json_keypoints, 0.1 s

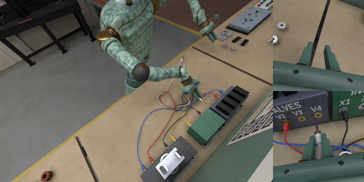R 651 -125 866, 76 -13 -64, -19 -98 -2, 14. L 546 352 951, 76 -10 -64, -13 -99 0, 28. Base. Camera 666 -606 1596, -45 35 -82, 78 60 -17
{"right": {"points": [559.5, -108.6, 942.5, 653.8, -107.7, 866.4, 647.4, -141.4, 865.8]}, "left": {"points": [455.0, 363.9, 1028.1, 543.2, 328.0, 951.2, 549.5, 375.5, 951.3]}, "base": [0.0, 0.0, 0.000]}

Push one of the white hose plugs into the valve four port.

{"right": {"points": [569.0, -107.3, 937.8, 661.4, -118.5, 861.4, 656.5, -138.2, 861.1]}, "left": {"points": [454.9, 363.6, 1028.2, 543.1, 327.6, 951.4, 549.5, 375.2, 951.5]}, "base": [0.2, -0.1, 0.000]}
